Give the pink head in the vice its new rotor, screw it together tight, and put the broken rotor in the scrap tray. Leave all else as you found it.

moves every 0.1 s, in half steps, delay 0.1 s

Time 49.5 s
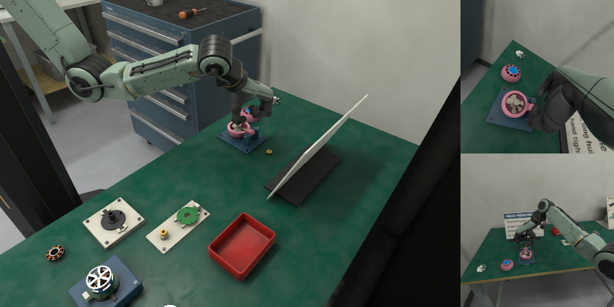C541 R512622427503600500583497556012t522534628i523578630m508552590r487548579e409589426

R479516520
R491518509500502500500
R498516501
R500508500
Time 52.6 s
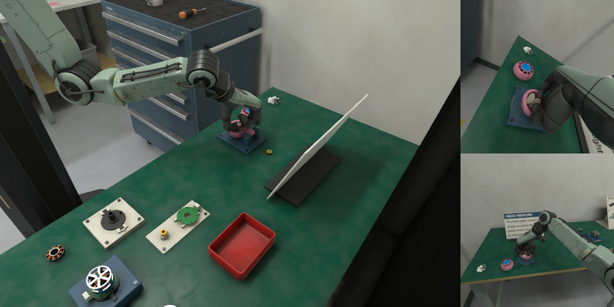C541 R507633431503600500585497552003t522540629i524572631m508552590r487548580e400593429

Rt500502498i500496497m500500497r500500497
Rm500499496r500500496
Rt501504499i501496499m500500496r500500496
Rt501505499m500500496r500500496
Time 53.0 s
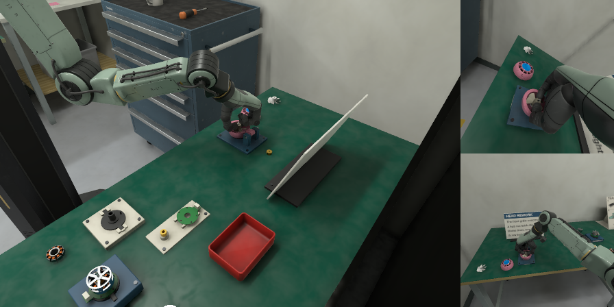C541 R507634431503600500585498552002t522540628i524570630m508552587r487548577e400593429

Ri501495498m500500496r500500497
Rt500506498m500500496r500500497
R500498500m500500496r500501497
R500490500i501495498m500500496r500501497
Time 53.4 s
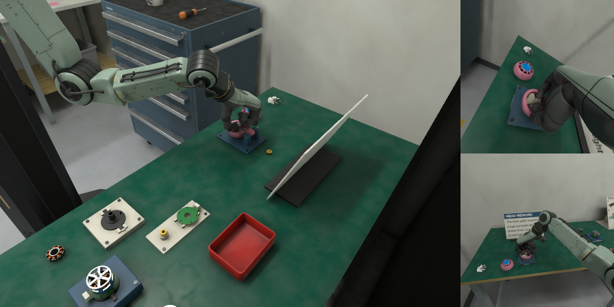C541 R507633431503600500585498552001t522541628i525569630m508552582r487548573e400593429

R500484500m500500497r500501497
R500480500t501505498m500501497r500501498
R500480500
R500480500m500502498r500502499
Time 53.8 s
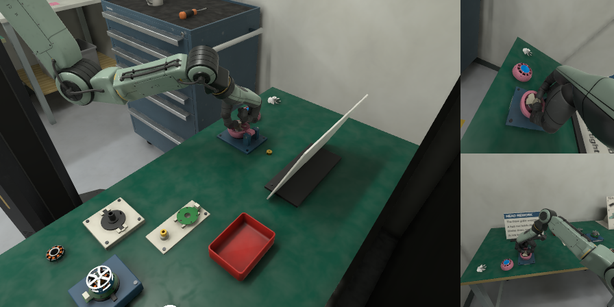C541 R507630431503600500585497552001t522541628i525569631m508552577r487550569e401593429

R499478498
R498472496
R497468490
R493466470501502502500
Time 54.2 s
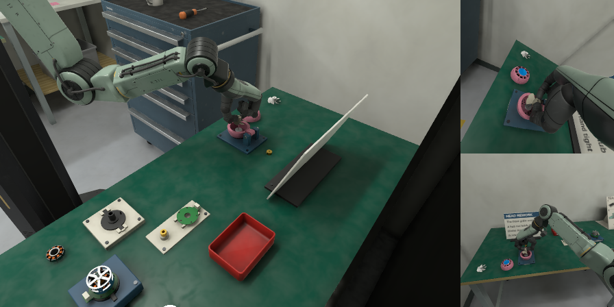C541 R506625431503600500585497552001t522541628i525569631m508554575r487552568e402592429

R487470446501506502500
R482480422500506500500
R479492407500506500500
R479498398501508502500
